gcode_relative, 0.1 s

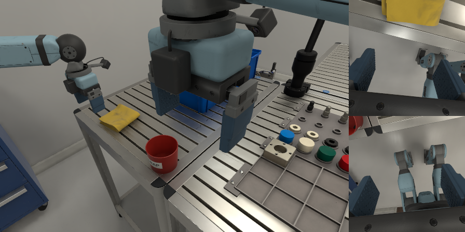R 508 61 306, 0 0 -100, 0 -100 0, 94. L 534 525 126, 0 0 -100, 8 -100 0, 88. Camera 351 -69 456, 55 59 -59, 70 -71 -6

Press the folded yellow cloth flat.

M2
